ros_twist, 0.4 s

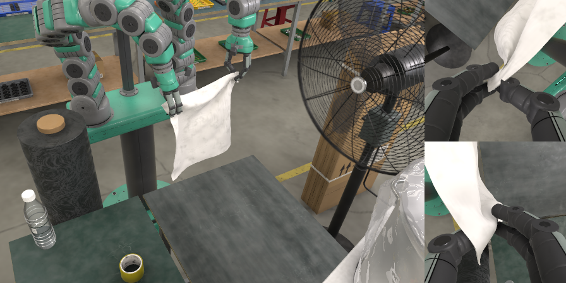R 522 -69 337, 12 16 -98, 99 -13 10, 0, tips 0 -6 146, 12 4 147, -12 4 148. L 495 194 384, 3 -1 -100, -82 -57 -2, 0, tips 0 2 145, 12 -4 148, -12 -5 147. Camera 1355 -520 989, -62 46 -63, 55 83 6

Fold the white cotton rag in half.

right_twist: {linear: {x: -0.064, y: -0.049, z: 0.028}, angular: {x: -0.28, y: 0.17, z: 0.44}}
right_gripper: {position: 0.000}
right_thumb: {thumb_x: 0.000, thumb_y: 0.000, thumb_z: 0.000}
right_index: {index_x: 0.000, index_y: 0.000, index_z: 0.000}
right_middle: {middle_x: 0.000, middle_y: 0.000, middle_z: 0.000}
left_twist: {linear: {x: -0.078, y: -0.012, z: -0.061}, angular: {x: 0.01, y: 0.04, z: -0.90}}
left_gripper: {position: 0.000}
left_thumb: {thumb_x: 0.000, thumb_y: 0.000, thumb_z: 0.000}
left_index: {index_x: 0.000, index_y: 0.000, index_z: 0.000}
left_middle: {middle_x: 0.000, middle_y: 0.000, middle_z: 0.000}
